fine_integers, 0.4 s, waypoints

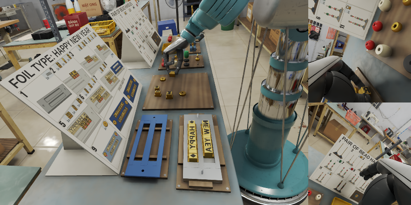R 464 -89 320, 0 0 -100, 100 0 0, 96, tips 15 -12 123, 21 106 124, 4 106 125. L 427 119 19, -4 42 -91, -99 -11 0, 6, tips 15 -31 125, 16 -60 126, 6 -44 66. Base. Camera 170 821 379, 38 -73 -56, -92 -38 -13
46395,-8921,31983,-22203,-22219,2,9600,1503,-1192,12311,2122,10562,12426,404,10615,12531,42669,11881,1880,-20927,18814,4570,583,1513,-3136,12470,1552,-5995,12565,607,-4442,6599,0,0,0

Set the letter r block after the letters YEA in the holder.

46388,-8918,31983,-22207,-22220,8,9600,1501,-1189,12311,2123,10560,12426,403,10614,12531,42515,12298,2177,-22061,19844,2683,0,1601,-3925,12279,1660,-5239,12351,595,-4423,6646,-23,-11,2
